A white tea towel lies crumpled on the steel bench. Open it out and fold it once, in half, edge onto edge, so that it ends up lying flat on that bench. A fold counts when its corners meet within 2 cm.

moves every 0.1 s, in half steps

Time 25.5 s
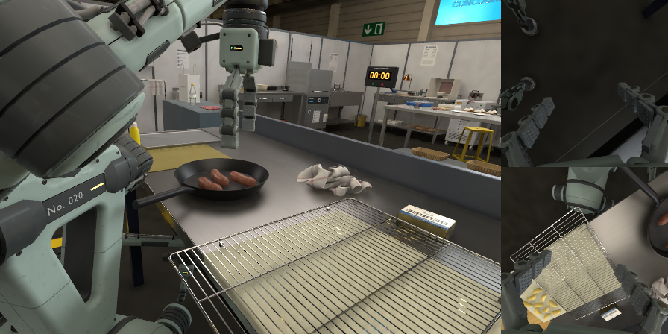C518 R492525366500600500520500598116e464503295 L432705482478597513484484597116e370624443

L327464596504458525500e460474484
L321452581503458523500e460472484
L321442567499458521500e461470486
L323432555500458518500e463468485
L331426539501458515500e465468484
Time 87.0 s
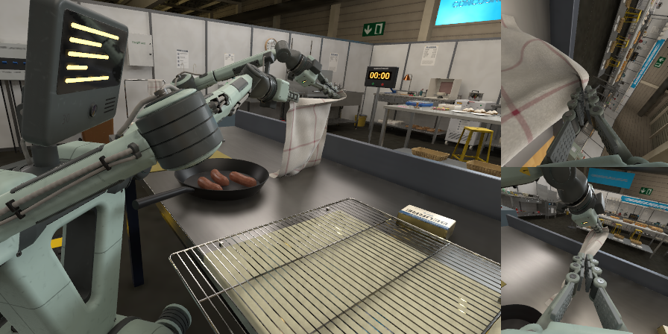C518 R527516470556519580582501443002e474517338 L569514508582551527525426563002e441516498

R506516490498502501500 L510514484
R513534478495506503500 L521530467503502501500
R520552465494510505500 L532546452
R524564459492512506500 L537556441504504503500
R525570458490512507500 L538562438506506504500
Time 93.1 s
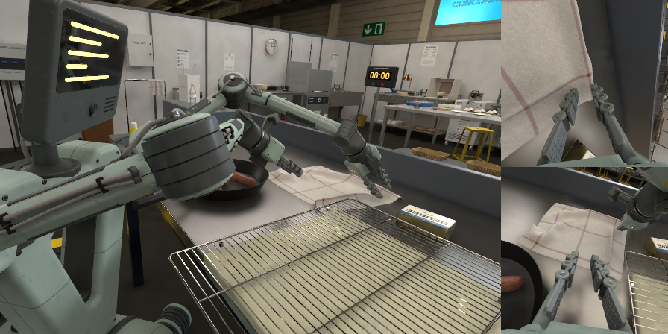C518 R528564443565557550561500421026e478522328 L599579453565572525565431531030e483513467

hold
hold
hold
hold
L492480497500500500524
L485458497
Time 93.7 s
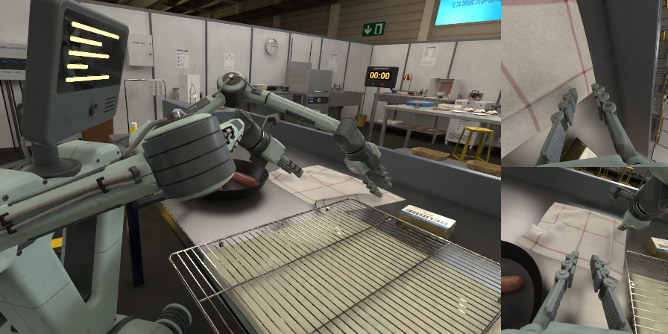C518 R528564443565557550561500421026e478522328 L598576452565572525565431531030e482512467

R498498501 L478442500501502502500
L475440508505508506500
L477450525518526513500
L478464540530544523500
L479474551532552528500e482516531
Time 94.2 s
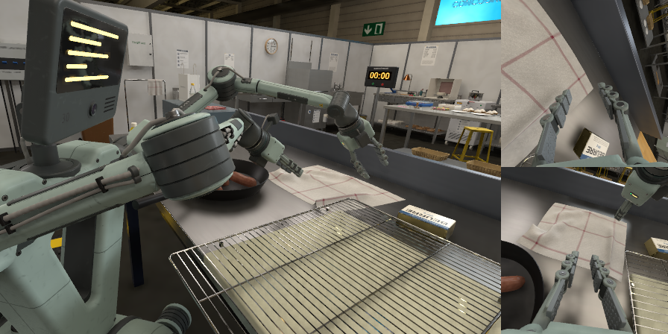C518 R528564443565557551562500421026e478522328 L591562459561577521578438502054e475508473

L479478556535552529500e487518527
L478478558535552529500
L480476557535554529500
L480476557537554528500
L478478558537552528500
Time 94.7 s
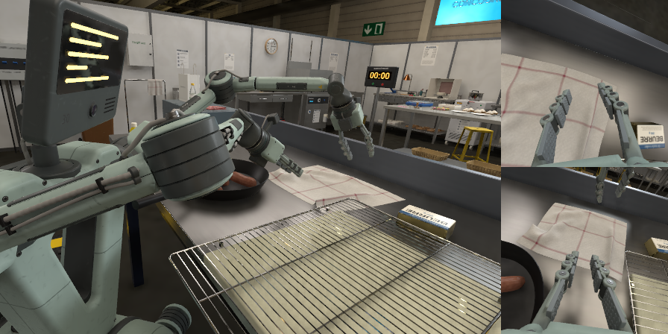C518 R528563443565557550561500421026e478522328 L585556475548585521577470444054e472511478

L479476556534550527500
L482478552533548526500
L485482541526538520500
L490488528518526513500
L496494513510512506500
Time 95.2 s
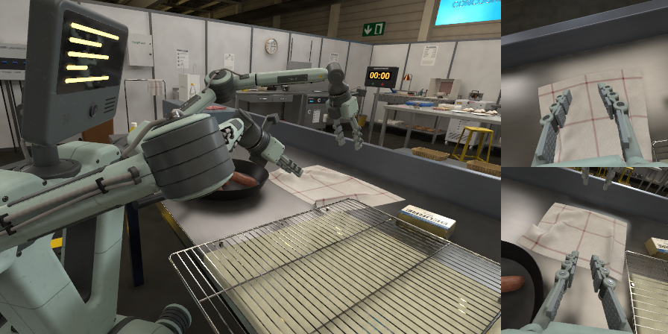C518 R528564443565557550561500421026e478522328 L581551486540588525555499417054e472511477

L497500504504502503500
hold
L500500500
R501502502500500500528 L503502501
R505512509 L508518503501500497500
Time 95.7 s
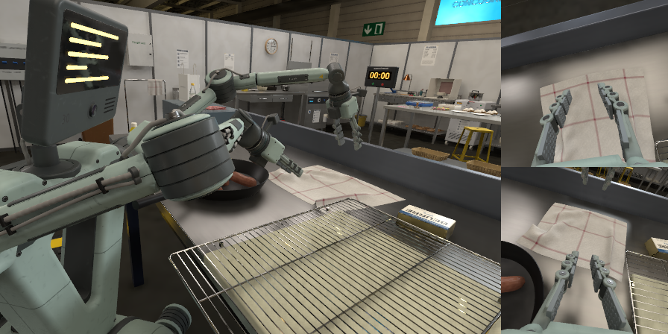C518 R528564444565557550561500421026e478522328 L581552486540588526555500416054e473511477

R510524520503502496500 L512540505504502494500
R514536531504504494500 L518562509505502493500e500528522
R516544537505506493500 L523574510506502490500e502530521
R516544535506506495500 L523578510507502487500e503526519
R513538529504504495500 L522572509505502488500
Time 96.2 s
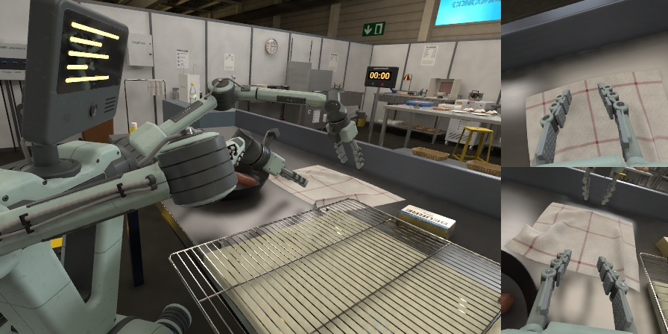C518 R532575452569552550558500419053e479529337 L586570489547583530554500416054e473517481

R509530518503502496500 L515556508503500492500
R505524509 L509540504503500496500
R505520502 L505528502
R504520503e505520504 L503526501
R502522504e507530501 L501526502
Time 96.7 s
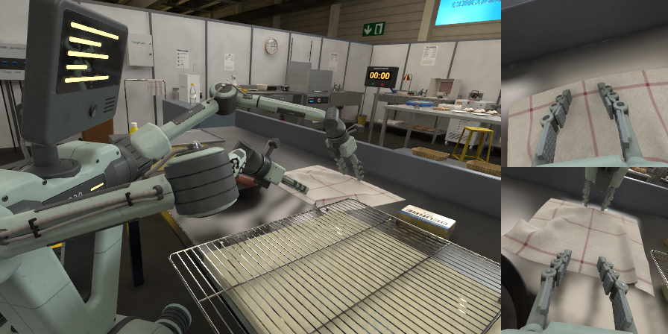C518 R533581455570551550558500418054e480535341 L589580490550581532553500415054e474521482

R501520502e509536500 L501524502
R503510501e505524497 L501512502
R502504499e502508499 L500506500
Re501504502
hold
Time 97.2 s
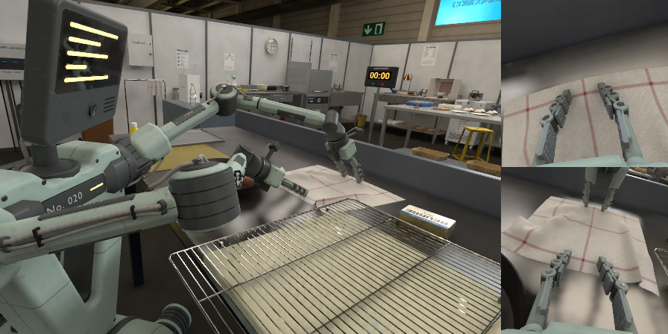C518 R534583455570550550558501418054e481540340 L589582490550581532553500415055e475521482

R502504499498500501490 L501506502500500500460
R502504499498500501490 L501506502498500501460
R502504499498502501490 L500506500498500501460
hold
R502504499497500499490
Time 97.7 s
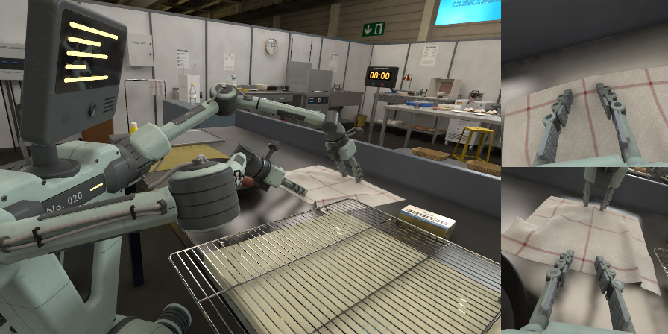C518 R533583455570551550557501418044e481540340 L589582490550581532554500416049e475521482

R503504501497500499490 L501506502498500501490
R503506501500500500490 L501508502498500501490
R500506500500500500490 L501508502500500500490
R502504499498500501490 L500508500500500500490
R502506499498500501490 L500506500498500501490
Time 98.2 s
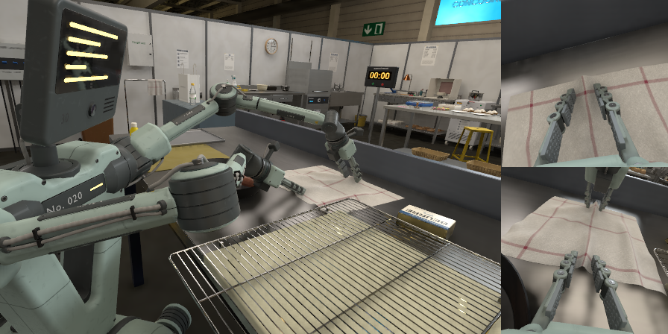C518 R534583455571550550557501418027e481540340 L589582490550580532553500415036e475521482

R502506499498500501490
R502504499498500501490 L501508502498500501490
R502504499498500501490 L501508502500500500490
R503504501498500501493 L501508502500500500490
R503504501498500501495 L501508502499500503490
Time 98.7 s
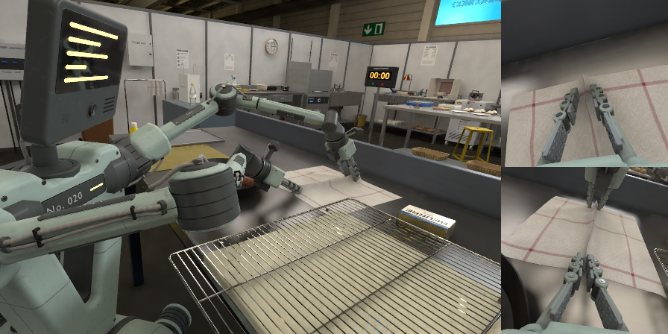C518 R534583455570551550558500418004e481540340 L589582490550580532554500416020e474521482

L503508501499500503490
L502506499498500501490
L500508500498500501490
L500508500500500500491
L500506500500500500495
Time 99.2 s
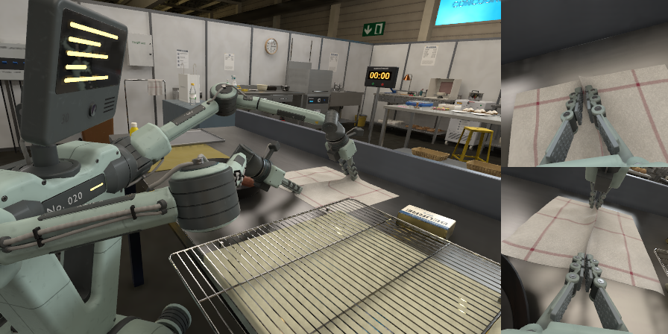C518 R534583455570551550558500418003e481540341 L589582490550580532554500416006e475521482

hold
hold
hold
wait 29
R505482497502498499500 L503486501500498500500
R509458495 L506466499502498499500
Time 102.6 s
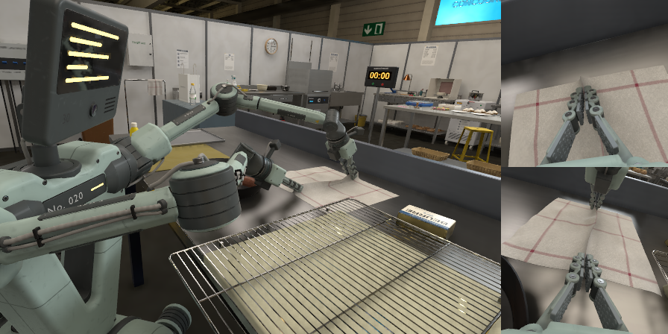C518 R534580454570550551558500419003e481539340 L589580490550581532554500416003e475521482

R513436491503496496500 L507444496503496496500
R516424487502494495500 L507430496502494495500
R521422485504492495500e497464472 L511428495504494494500
R528424484504492495500 L514428493504494495500
R534428478503492496500 L518432491504492495500
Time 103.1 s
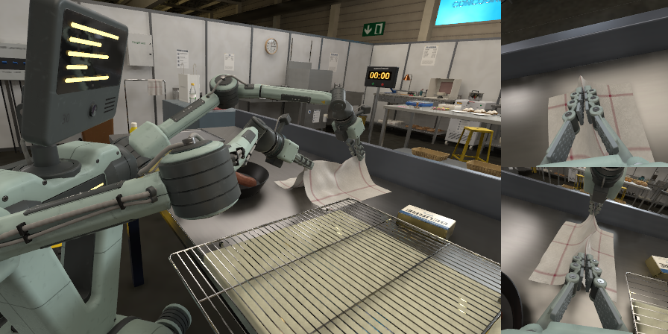C518 R540559451569546556563500423003e481531333 L592561489551577537559500419003e476515477

R538434474503492496500 L521434489505492493500e516484469
R543440469504492495500 L525434487507492492500
R546442467504492495500 L528436488509490491500
R549446464503494496500 L532436484508488489500
R548448466503494496500 L532442484508490489500
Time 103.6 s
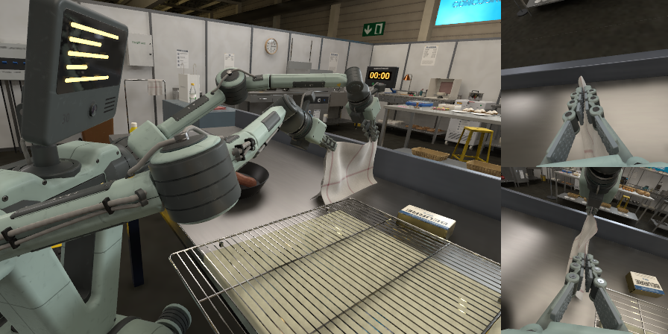C518 R553543442566542562569500427003e481528326 L600543485553570547566500425003e482510465

R540458473503494496500 L525454487507492492500
R528470481502494499500 L516468492504494495500
R515484490 L509484495503498496500
hold
L501500502
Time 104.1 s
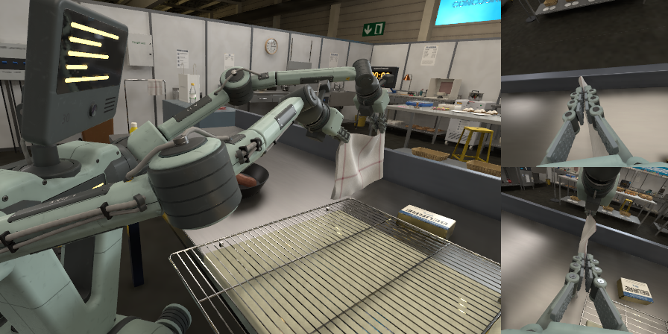C518 R558537438564541565571500430003e481528324 L603537483554567551568500427003e486509458

R500500500
hold
hold
hold
hold
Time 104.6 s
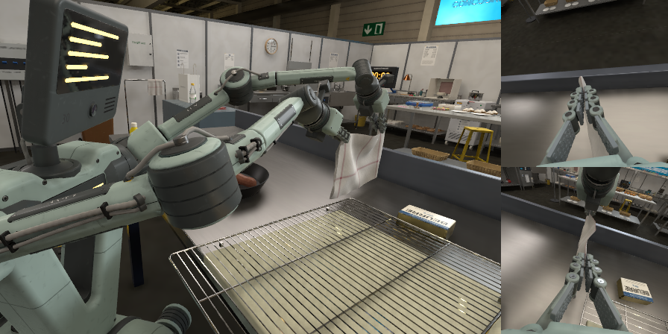C518 R558537438564541565571500430003e481528324 L603537483554567551568500427003e486509458

hold
hold
hold
hold
hold
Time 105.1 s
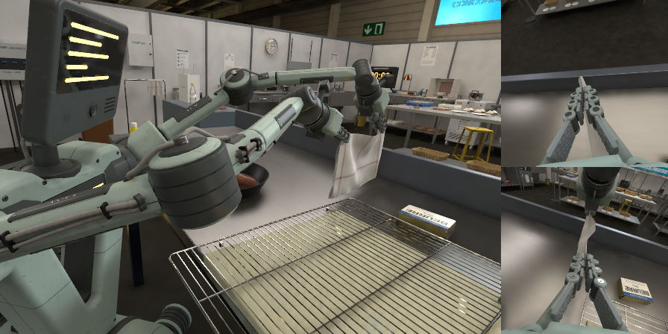C518 R558537438564541565571500430003e481528324 L603537483554567551568500427003e486509458

hold
hold
hold
hold
hold
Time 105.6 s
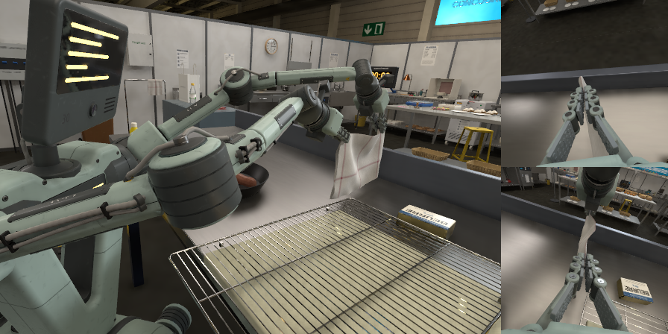C518 R558537438564541565571500430003e481528324 L603537483554567551568500427003e486509458

hold
hold
hold
hold
hold
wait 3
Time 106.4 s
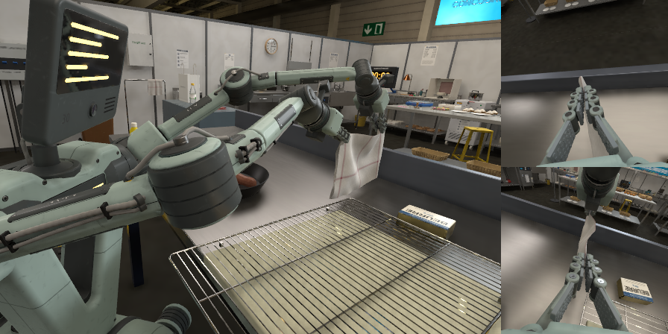C518 R558537438564541565571500430003e481528324 L603537483554567551568500427003e486509458

R489514510 L490516512500498500500
R478530523499500498500 L480530526500496500500
R468540534497496495500 L473538539494496496500
R463542537496492493500 L465542541490498494500
R461542538495490491500 L460542541490498494500e452512572
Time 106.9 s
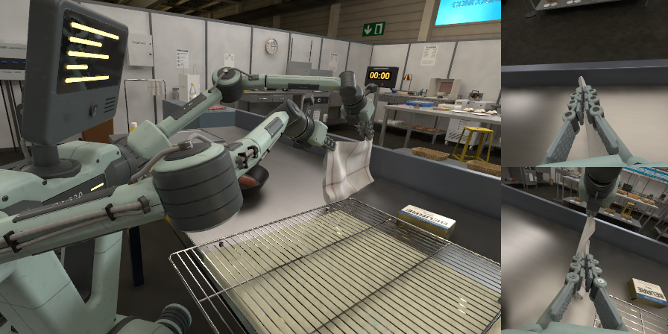C518 R551546446563539567574496432003e481530325 L596547492555567549570495429003e479509468

R460542541494490492500 L458540542488498495500
R460542541494490492500e500506518 L461540542488500495500
R461540538495490491500 L461540542487500493500
R461538538495490491500 L460538541489498492500
R463538537495490491500 L462536540490498494500
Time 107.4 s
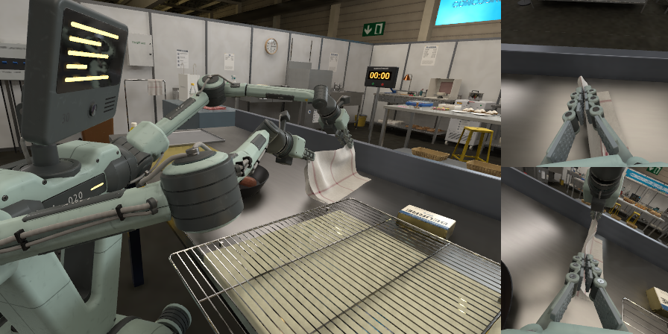C518 R541557455561538570578487439003e482533330 L585556502559568543570483431003e465515487

R463532537497490490500 L465532536490500494500
R464528534499490489500 L463528537491500496500
R465528533499490489500 L463528537491500496500
R465528533499490489500e500520518 L465528536490500494500
R471524531499490489500 L470524533493500495500
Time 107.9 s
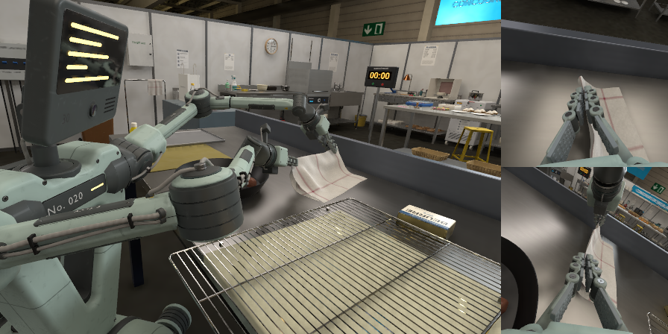C518 R530566466557532576582476448003e482540335 L574565513564567536568471432003e452527500

R474518524498492492500 L477518525494500496500
R486510512 L487510514496500497500
R496504505499498498500
R500500500
hold
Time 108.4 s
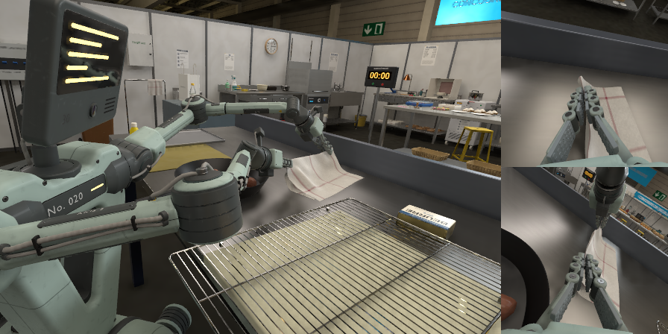C518 R527568469556531577583474451003e482542337 L572567516566567535567469433002e447534503

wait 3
R500500500500500500540 L500500500500500500540
R500500500500500500540 L500500500500500500540
R500500500500500500540 L500500500500500500540
R500500500500500500540 L500500500500500500540
R500500500500500500540 L500500500500500500540
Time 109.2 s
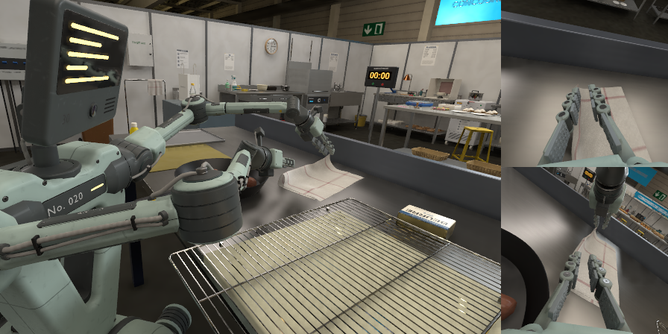C518 R527568469556531577583474451022e482542337 L572567516565567535567469433025e448534503

R500500500500500500538 L500500500500500500536
hold
hold
hold
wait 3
R497494495 L499492498502512508540
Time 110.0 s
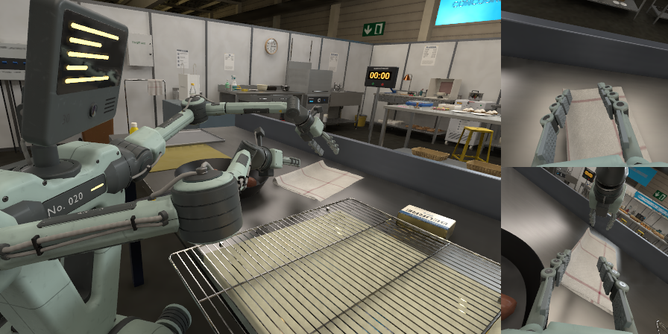C518 R527568469556531577583474451054e482542337 L572567516565567535567469433054e448534503

R493488490 L496484497506526515540
R487480484 L492480493509540522540
R485474479 L486482489510552529540
R484472470501502502500 L476492483512558532540
R489472461501506506500e499470462 L467502479513560534540
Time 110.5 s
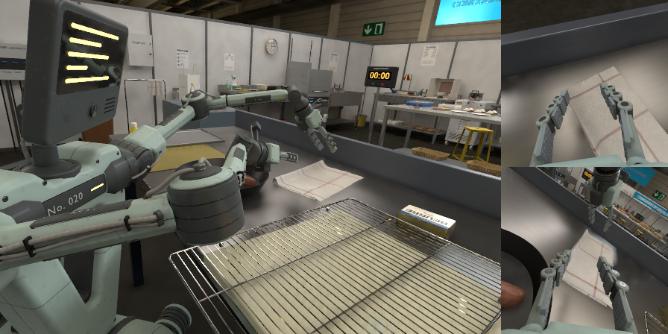C518 R524562463556531577583474450054e483539331 L568563513558580515539488409068e449530502

R493476456498510514500 L463510476513558534540
R499482451498516521500 L462512474512558532529
R502488447497520524500 L460512475513558534500e523484484
R504490446497520524500 L461512477513558534500e528484481
R505490448497520524500 L461512477513558534500
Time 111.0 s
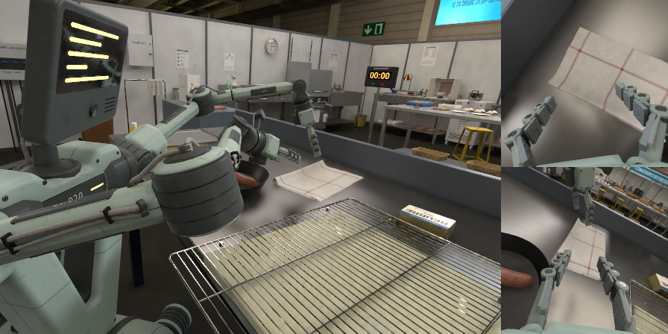C518 R523557449560543567578488438054e482530323 L558566506534594499485504401110e454525498

R506490450498518521500 L460512478513558534500
R503492458498516519500 L460512478512556532500
R504494464497514517500 L462510479509552531500
R503496476497510513500 L472508485508540525500
R503496483499506507500 L481506489506528517500
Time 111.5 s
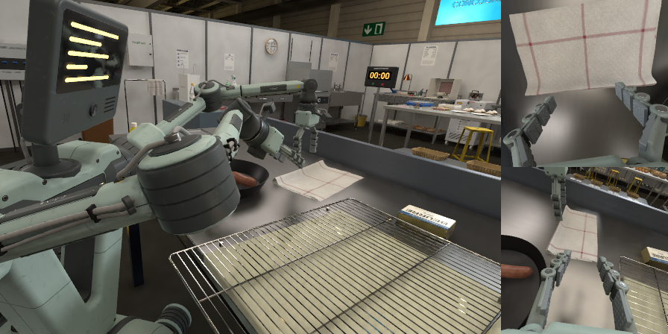C518 R524555438560555558569500428054e481526318 L548569500504600499438502422110e461520492

R500498491 L491504496503514510500
hold
L500500500500500500500
hold
hold
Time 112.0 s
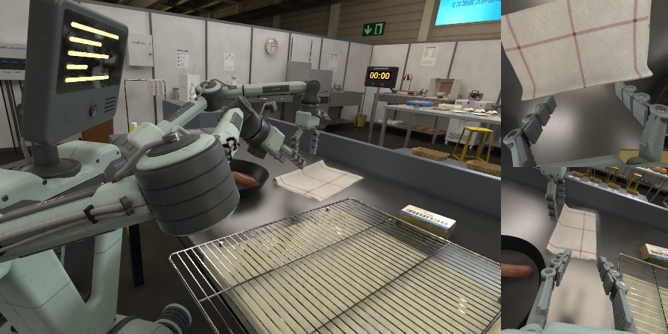C518 R525555437560556557569500427054e480526317 L546570500500600500433500426110e462520491

L503520501
L504542500
L504548500500502500500
L500540500
L496528505
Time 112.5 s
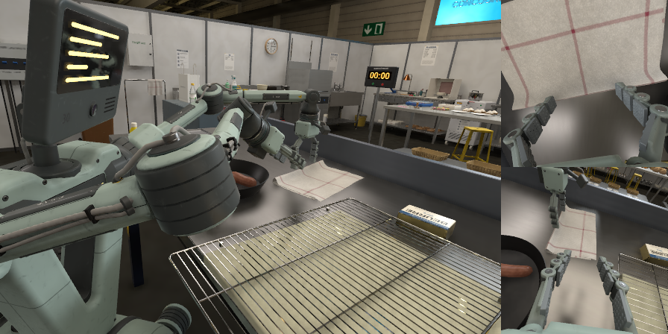C518 R525555437560556557569500427054e481526317 L547579500500600500432500427110e462523492

L491516509
L489510510
L488510511
L488510511
L488510511
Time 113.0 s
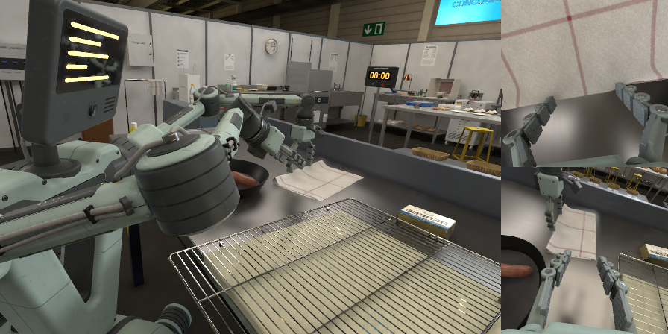C518 R524555437560556557569500427054e481526317 L544582502500600500432500427110e459525495

L489510510
L489512510
L491512509e489516510
L493510508
L496506505
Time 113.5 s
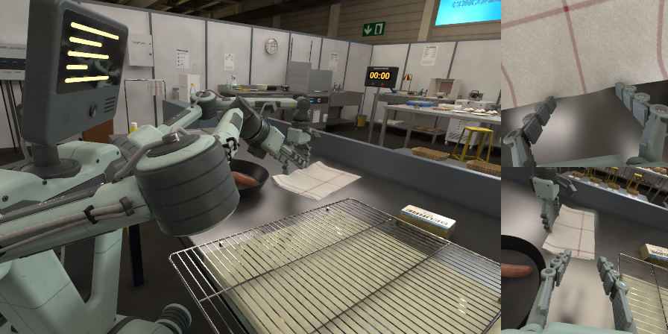C518 R524555437560556557569500427054e481526317 L541585505500600500432500427110e456529498

hold
hold
hold
hold
hold
L498482501
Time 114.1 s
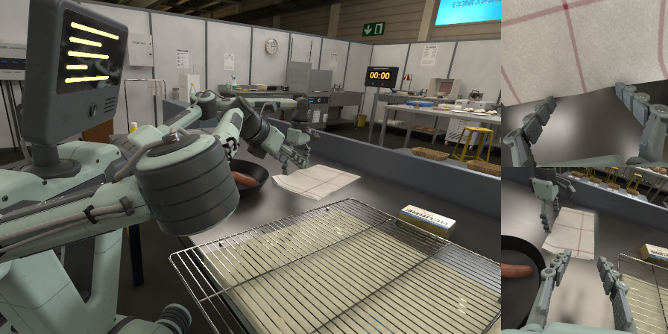C518 R524555437560556557569500427054e480526317 L541586505500600500432500427110e456529498

L498466501
R500500500 L500456500
L501454502
L503442505
L502426508
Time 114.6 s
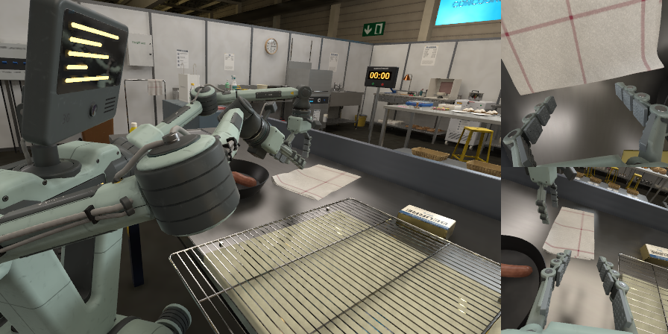C518 R525555437560556557569500427054e481526317 L541573506500600500432500427110e457524495

L501416511
L503416510
L503432510
L501452506
L502474504
